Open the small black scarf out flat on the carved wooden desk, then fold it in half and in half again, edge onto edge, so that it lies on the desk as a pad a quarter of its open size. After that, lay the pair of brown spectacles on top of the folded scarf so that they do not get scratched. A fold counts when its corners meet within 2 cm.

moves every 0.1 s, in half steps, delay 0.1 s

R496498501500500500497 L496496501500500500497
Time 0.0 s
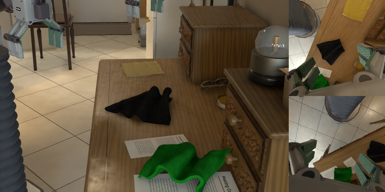C524 R429577508501600500568499573112e339535462 L503575602500600500568500574112e447548680

R501500504502506500500 L497500496500506500500
R506506511504516501491 L500506488500514500493
R512514520504528501500 L502514479500524500500e509492486
R518520529507538503492 L503522473500534500492e514496481
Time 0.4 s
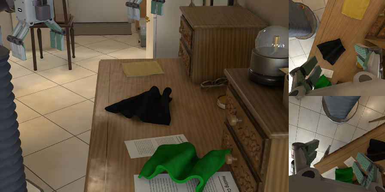C524 R430578510500600502574498567103e340536463 L503577601499600500573500569103e447548680

R524524536509548502500 L503528467500542500500
R527526541511554502491 L504530460500548500491
R527530543513558502500 L506532458500552500500
R527530543513558502491 L506532458500552500491
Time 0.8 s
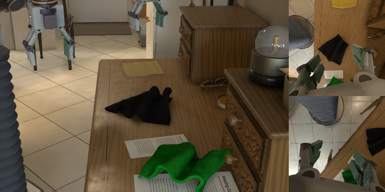C524 R436584518500600509593497535088e346538466 L505584593499600501591501541088e450546676

R529530543513558502500 L504532458500552502500
R530530545511558502492 L504532460500552502492
R529530543511558502500 L504532460500552500500
R527530543513558502492 L506532460500552500492
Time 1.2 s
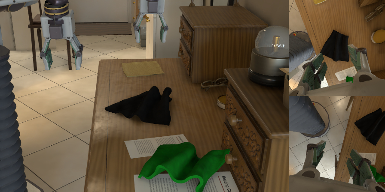C524 R443592527503598517600498492073e351541470 L507592584498600502600502503073e454542669

R527530543513560502500 L506532460500552500500
R529530541511560502491e518508519 L504534458498552500491
R529530541511558502500 L504534458498550500500
R529530543512558500492 L504534460500550500492
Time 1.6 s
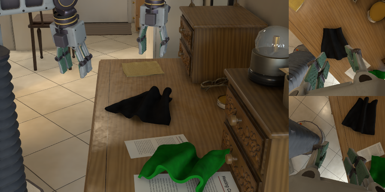C524 R450599537510597523586503449057e355543473 L509600575498600503593503464057e457541661

R529532543512558500500 L504534460500552500500
R529532541513558502494 L504534460500552500494
R529530541511558502500 L506534460500552500500
R529530541511560502500 L504534460498552500500e513500454
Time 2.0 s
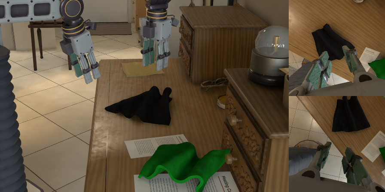C524 R457607546519595525557511418044e359546478 L510608567498600505572504431044e460541653

R529532541513560502500 L505534462498552500500e512502457
R528532539513558502500 L505534462500550500500e513506452
R526532539511558502500 L506534462500550500500e512508451
R526534539511558502500 L505536462500552500500e510508451
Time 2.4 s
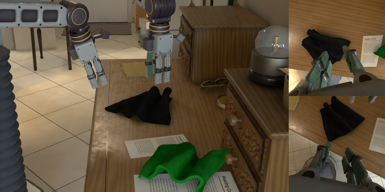C524 R463613554526593524521519404044e364547484 L512616559499600505545505411044e463541643

R528534539510560500500 L505536462500552500500
R528534539510560500500 L505538462500552500500
R524532536511556502500 L503536467498550500500
R521532530511550502500 L502534471498544500500
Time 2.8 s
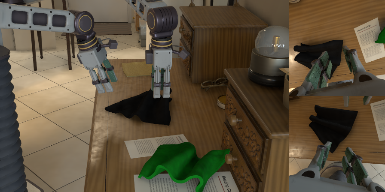C524 R471623563534592518473528408044e370547494 L514626550500600506503506400044e465544634

R515526521508542500500 L502526479500536500500
R509522514504532499500 L499520486500528500500
R504512507502518500500 L499512494500516498500
R498504502502508500500 L498502498
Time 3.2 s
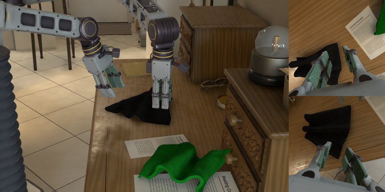C524 R474629568538592512448532421044e373549502 L515632546501600506478506403044e466547628

hold
L496496501500500500500
hold
R496496501 L498496500
hold
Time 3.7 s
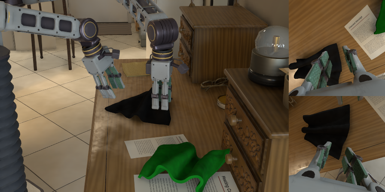C524 R474629568538592513447533422044e374549503 L515632546501600505477506403044e466548628

hold
R494494499 L496492501
R494492501
hold
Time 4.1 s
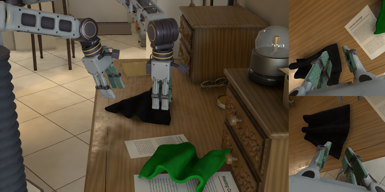C524 R474629568538592513447533422044e374549502 L515632546501600505477506403044e466548628

R496496501 L496496501
hold
hold
R498526502 L500524500e501508485
R501566504 L502566502e502522479
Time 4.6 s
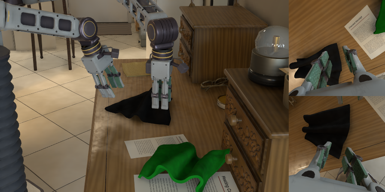C524 R474629568538592513447533422044e374548502 L515632546501600505477506403044e466548629

R503574505 L501574504
R502552502e506552509 L500552502
R496530501e502542500 L498528500
R493522497 L494520501
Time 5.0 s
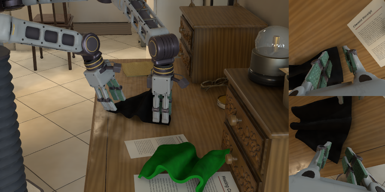C524 R475642569537592513447532422044e375557505 L516645546501600506477506403045e467552625

R496512499 L496512501
hold
hold
hold
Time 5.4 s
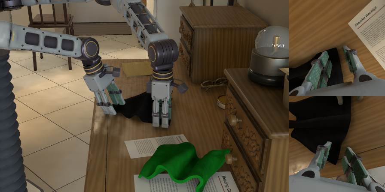C524 R474645568538592512447532422044e375560505 L515649547501600506477506403044e467553625

L498502500
L496506501
hold
hold
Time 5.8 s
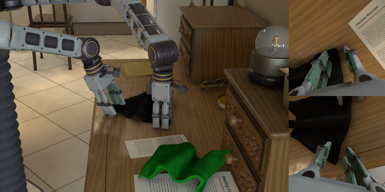C524 R475645568537592512447532422044e375560505 L515649547502600505477506403045e467554625

hold
R499504506500500498490 L499502504498500500490
R502504510500500498480 L500502508498500500480
R504506511 L501500514
R506506511502500498482 L500502512500500500480
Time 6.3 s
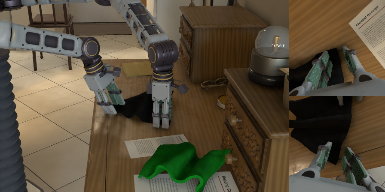C524 R475645569537592512447532421033e376560506 L516649547502600505477505403035e467554625

R504504509 L500502510
R504502509502500500491e502522510 L498500511500500502492
R504502509e502526510 L498502513
R504500507500500498493e502518510 L498500513
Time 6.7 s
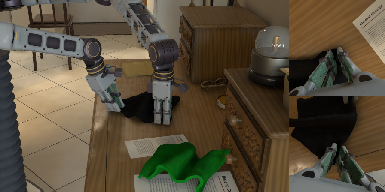C524 R476646571537592512447532422007e376563508 L516649550502600505477506403009e467554627

R502500508e502516510 L498500513500500500495
R501498506e502524508 L498500511
hold
R498492498 L499496504
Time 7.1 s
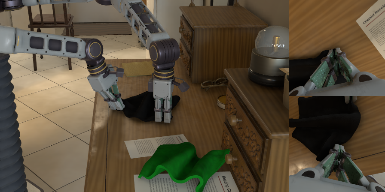C524 R477647573538592512447532421000e376566509 L516649551501600505476505403005e467554629

R493470497502494498500 L502470508502496500500
R491440496504486497500 L505438513502492500500e498478509
R488412492503478495500 L508410519504486499500e495466513
R485406495503476495500 L509404525506484499500e495468513
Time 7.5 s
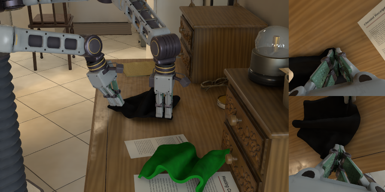C524 R477641572538591515451534419000e375563505 L518644553501600506479506402005e466551631

R489438496504484497500 L506436519e497482505
R496476499 L502474508
hold
R498498502
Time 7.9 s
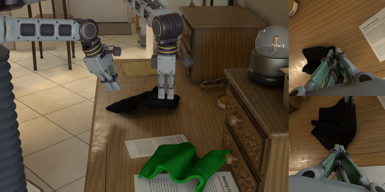C524 R475628571538590521462536415000e373559499 L519631556501600508486508401005e465546634

hold
hold
R496496499 L494494501
hold
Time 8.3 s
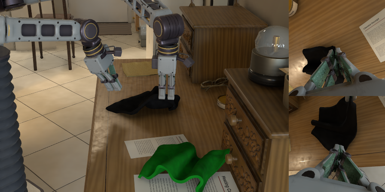C524 R475628572538590521462536415000e373559499 L519631556501600508486508401005e465546634

hold
hold
R498510498491500498519 L496496499
R497522495480500494540
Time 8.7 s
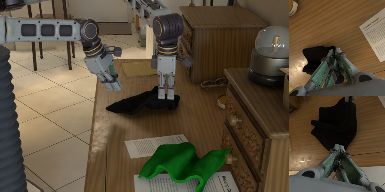C524 R475629571538590521462536415000e373559499 L519631556501600508486508401005e465546634

R497528495474502493540
R498530492474504491531
R498532492474504491500e514508538
R496532493474502493500e511522532
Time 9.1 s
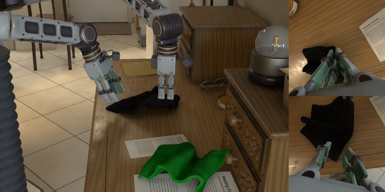C524 R475636570543590503462522410044e375556505 L519631556501600508486508401005e465546634

R497532495483502495500e509532523
R498530498e502538512
R496530501e499538504
R496522503502500500490e498536502
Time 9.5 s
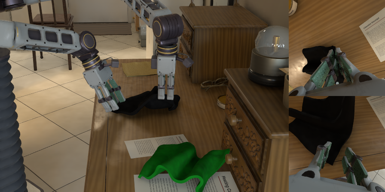C524 R475643569545589494461513409044e376562509 L519631556501600508486509401005e465547634

R497514505e499536504
R500504508500500500480e500538508
R501504514e498542511
R501506514502500498470e498544509
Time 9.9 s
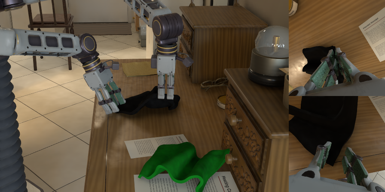C524 R475645570545589494461513409045e376568509 L519630556501600508486508401005e465546634

R503504514509500496500e496534499
R502504512515500493478
R502502508519500492500
R499500506517500492500
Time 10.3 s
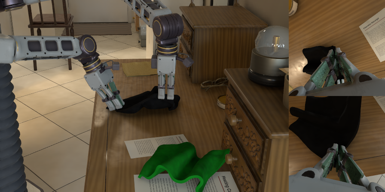C524 R476646573547588499462519410006e375574508 L519631557501600508486508401005e465546634

R499502506511500494495
R500502508507500496500
hold
R496496503502498500500 L498498502500498500500
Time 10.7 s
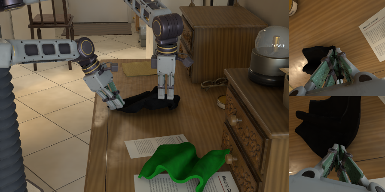C524 R477646573550587505462527411004e374575505 L519631556501600508486508401005e465546634

R494472499502492500500
R491442496504486499500
R488412492506480499500
R484404493508476500500
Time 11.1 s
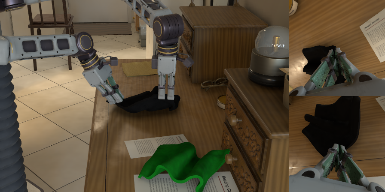C524 R476638573550586510469529409004e373573501 L519631557501600508486508401005e465546634

R489436496506482501500
R496476499 L498496500
hold
R498496502
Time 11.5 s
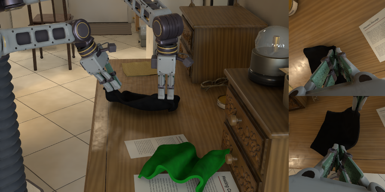C524 R474628572548586518478532408004e371569495 L519631556501600508486508401005e465546634

hold
hold
hold
hold
R492458502502486500500 L502456520504492499500
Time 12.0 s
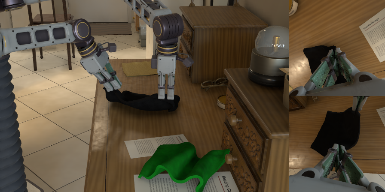C524 R474627572548586518478532408004e371569495 L519631556501600508486508401005e465546634

R489418504506474501500 L508416541506486499500
R487402507509470502500 L511400553506484499500
R486410513509468502500 L508410558506482501500e489472527
R490420518509468502500 L509418563506482501500
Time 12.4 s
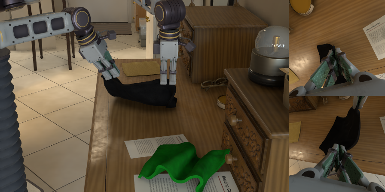C524 R473614573544585528491535407004e370566492 L521618563501599511494511401005e464543640

R492430520507470503500 L508426570508482500500
R495440524507470503500 L507438574508482500500
R495448527509470502500 L506446578506482501500
R496460529509470502500 L504458581506482501500
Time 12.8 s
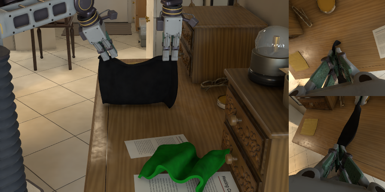C524 R472599578534585541512539409004e371563494 L523602578499599515507515401005e461539649

R496470529507470503500 L502468581508482500500
R497482525505474503500 L500480567506486501500
R497490517505482503500 L498490551504490501500e493500518
R496496509502492502500 L497494527504494501500
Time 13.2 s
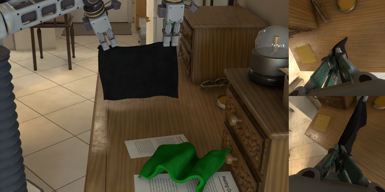C524 R471593584522583551529544415004e374563501 L524596594497598519519519404005e458541658

L498494509
R496496499
hold
hold
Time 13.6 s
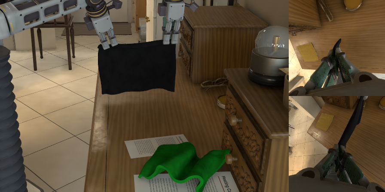C524 R471593585520583553532545417004e374563503 L524596597496598520521521404005e458541660

hold
L496498501
L498498500
hold
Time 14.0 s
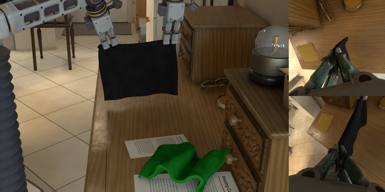C524 R472593585520583553532545417004e374563503 L524596598496598520521521404005e458541660

hold
R496496499500498500500
L496496501
hold
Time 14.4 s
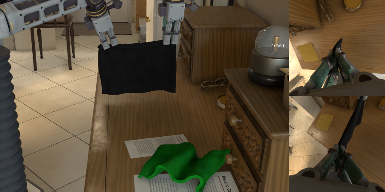C524 R472593585520583553532545417004e374563503 L525596598496598520521521404005e458541660

R496498501
hold
hold
hold
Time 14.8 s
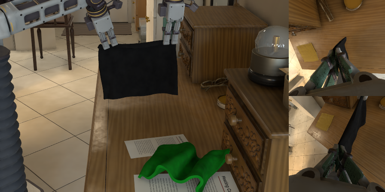C524 R472593585519583553532545417004e375563503 L525596598496598520521521404005e458541660

hold
hold
hold
hold
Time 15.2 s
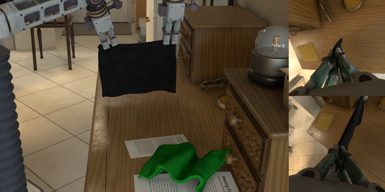C524 R472593585519583553532545417004e375563503 L525596598496598520521521404005e458541660

hold
hold
hold
hold
